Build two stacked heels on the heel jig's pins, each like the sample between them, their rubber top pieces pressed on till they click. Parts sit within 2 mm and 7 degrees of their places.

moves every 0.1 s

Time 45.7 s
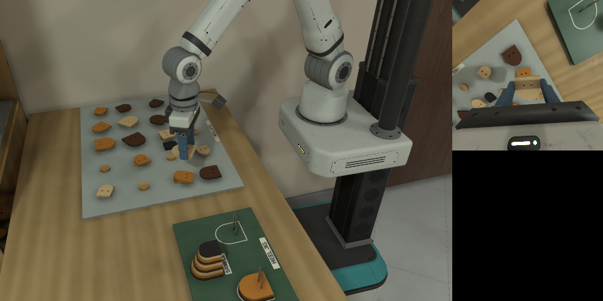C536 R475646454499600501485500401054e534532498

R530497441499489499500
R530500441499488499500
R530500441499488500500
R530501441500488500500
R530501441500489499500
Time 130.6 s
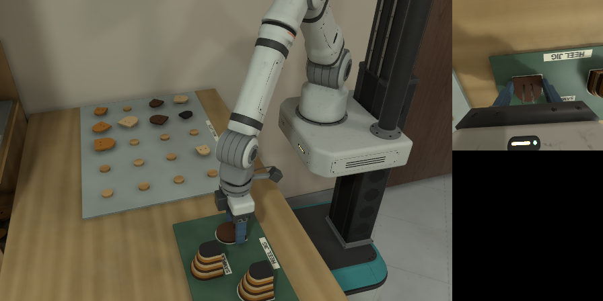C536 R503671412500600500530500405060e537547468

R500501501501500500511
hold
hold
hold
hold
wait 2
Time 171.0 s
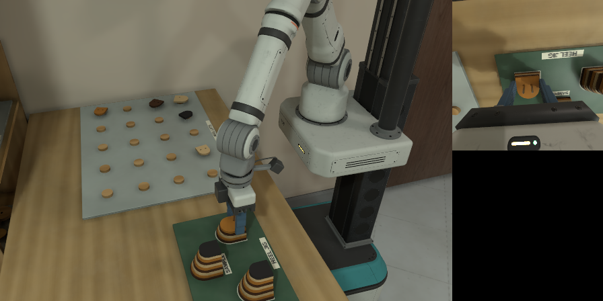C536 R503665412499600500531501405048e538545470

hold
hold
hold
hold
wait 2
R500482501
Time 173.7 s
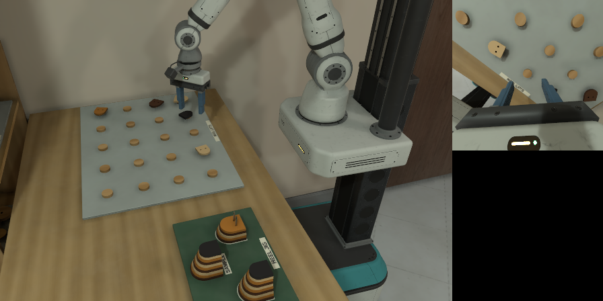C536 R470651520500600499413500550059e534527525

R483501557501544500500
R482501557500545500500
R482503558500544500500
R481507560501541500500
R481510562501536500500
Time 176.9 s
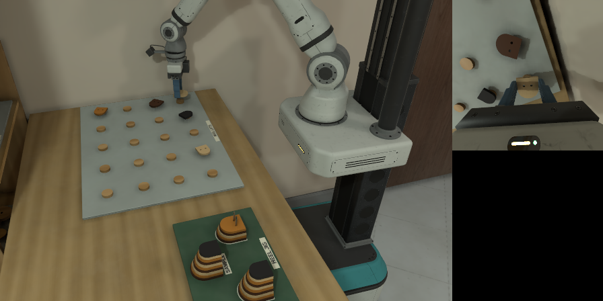C536 R454663570500600500502500600045e515540549

R510460470500491500500
R513465455500483500500
R516474445500475500500
R518483441500466499500
R518490441499460499500
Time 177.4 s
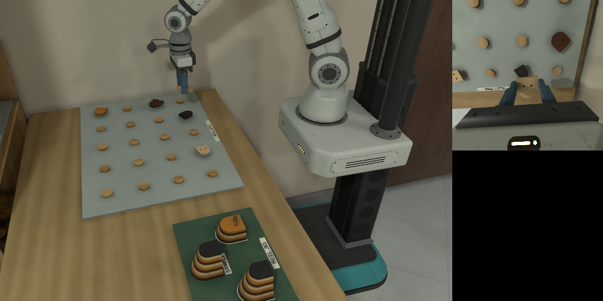C536 R462648544500600501459499591045e530529535

R518494442499457499500
R517497443499457500500
R517499443499457500500
R517500443499456500500
R517500442499456500500
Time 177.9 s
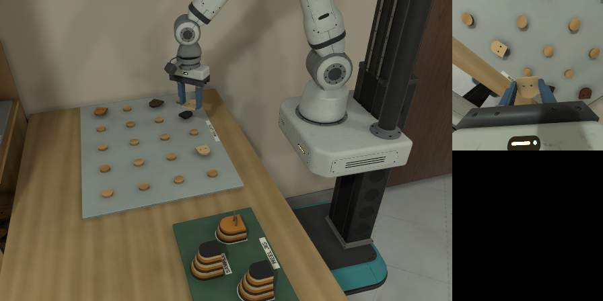C536 R472647513500600501406499534045e538525524

R518501442500456500500
R518501443500457499500
R517500443499457499500
R517500442499456500500
R518501442499456500500
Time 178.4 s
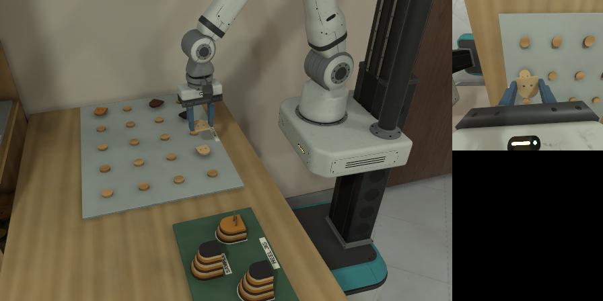C536 R481647483499600501411500455045e542525513

R518501442499456499500
R517501443499457499500
R517501443500457500500
R517500442499456500500
R518501441499456500500
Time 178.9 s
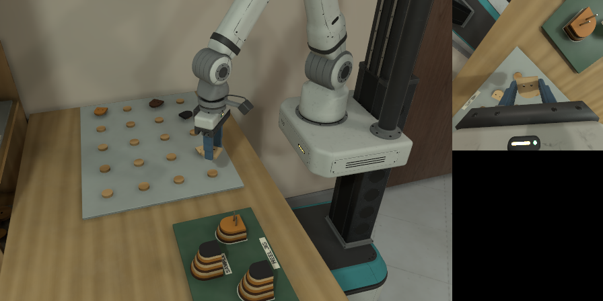C536 R491647453500600500470500405045e542527501

R518501440500458500500
R519501439500462499500
R519501438499468499500
R517501442499477500500
R515501449499486500500
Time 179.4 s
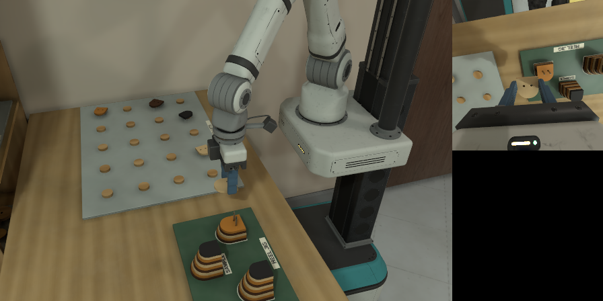C536 R500647422499600500527501404045e542534485

R512501461
R508500473500498500500
R504500485500499500500
hold
hold
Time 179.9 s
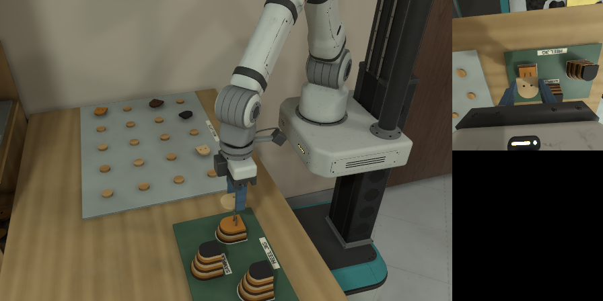C536 R503647412500600500530500405045e543538477

hold
hold
R500509500
R501518500500500499500
R501521500
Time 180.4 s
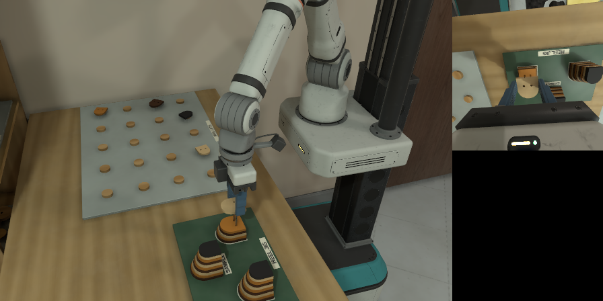C536 R503652412501600500530500405045e542539476

R500518501
R500513501
R500511500
R500514500
R500517500
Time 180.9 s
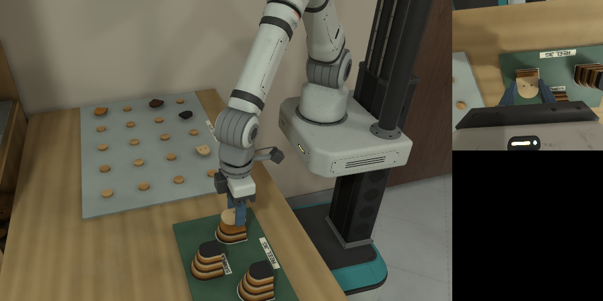C536 R503660412501600500530500405045e540542473

R500516501
R500512501
R500506501
hold
hold
R500501501500500500514
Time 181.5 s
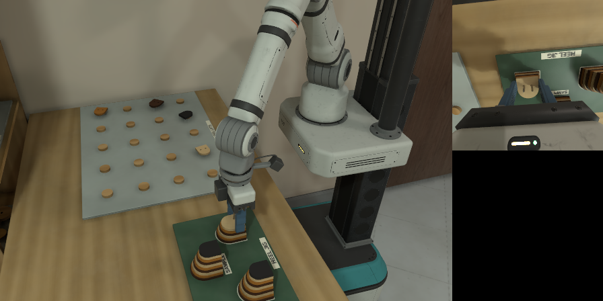C536 R503664412501600500530500405045e538544471

R500501501500500500512
hold
hold
hold
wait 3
R500482501
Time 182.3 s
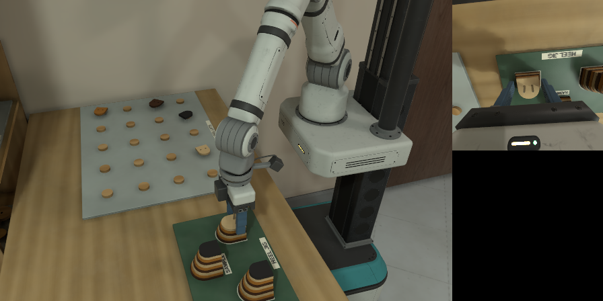C536 R503664412501600500530500405057e538544471

R497466505
R489466525500499500500
R479478545
R474489557500497500500
R473496560500495500500
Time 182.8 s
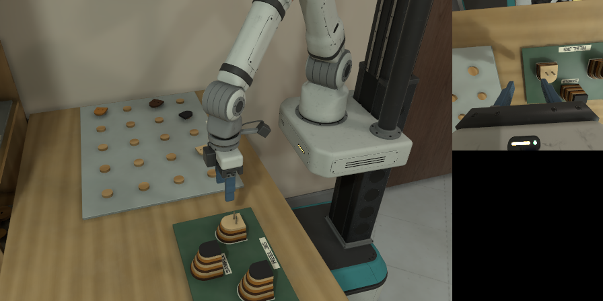C536 R496651428501600500533500405057e540535485

R473500561501493500500
R472500561501490500500
R472500562500489501500
R473500562500488501500
R473500561501488501500
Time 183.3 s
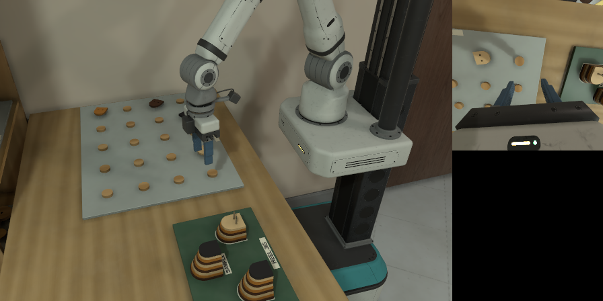C536 R481651461501600499549499413057e536530501

R472500561501488500500
R472500562501487500500
R472501562501487501500
R472501562501488501500
R472501562501488500500
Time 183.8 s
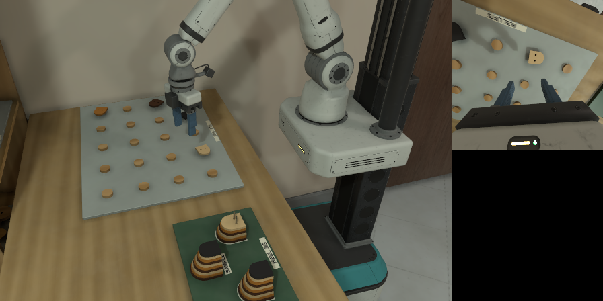C536 R467651493500600499567499426057e530529514

R472500562501488500500
R472500562501488501500
R472500562501488501500
R472501562501487500500
R472502561501487500500
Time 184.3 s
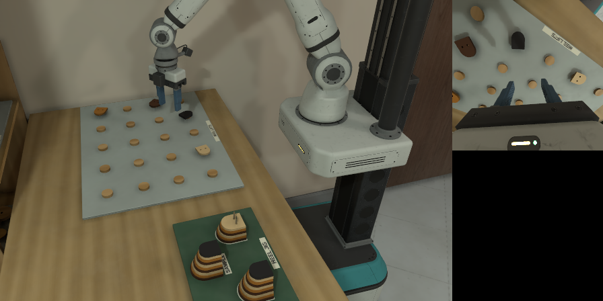C536 R452651526501600500582499443057e522533527

R472504561500488501500
R473507561500490501500
R473510560501492500500
R476517553501494500500
R480523544501496501500
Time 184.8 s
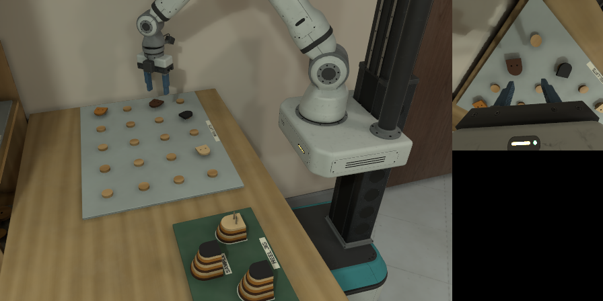C536 R438656557501600499590499457057e510542541

R488525528
R494522514
R497514504
hold
hold
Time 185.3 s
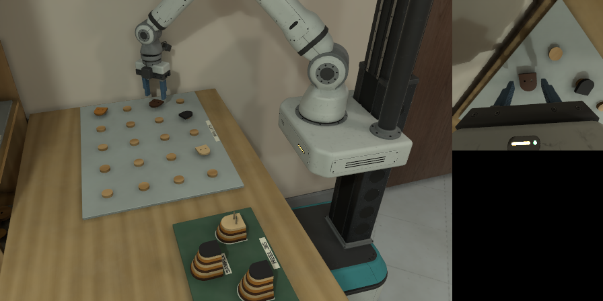C536 R434665565500600500591500459057e504548546

R500499500500500500500
hold
hold
hold
R501507500
